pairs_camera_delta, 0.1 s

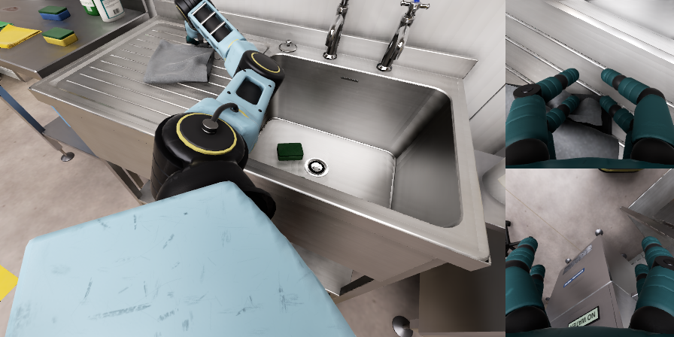R 427 301 109, 0 60 80, -34 -75 56, 112, tips 19 -66 131, 19 66 131, -19 66 131, -19 -66 131. L -172 -458 784, -9 -21 97, 99 -9 7, 23, tips 19 20 131, 19 -20 131, -19 -21 131, -19 21 131. Camera 1301, 0 -59 -80

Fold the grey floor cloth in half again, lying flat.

R: position x=+0 y=+0 z=+0 rotation rx=+0.1 ry=+0.0 rz=+0.0 thumb thumb_x=+0 thumb_y=+0 thumb_z=+0 index index_x=+0 index_y=+0 index_z=+0 middle middle_x=+0 middle_y=+0 middle_z=+0 ring ring_x=+0 ring_y=+0 ring_z=+0 | L: position x=+1 y=-3 z=-4 grip=+3 thumb thumb_x=+0 thumb_y=+2 thumb_z=+0 index index_x=+0 index_y=-2 index_z=+0 middle middle_x=+0 middle_y=+0 middle_z=+0 ring ring_x=+0 ring_y=+1 ring_z=+0
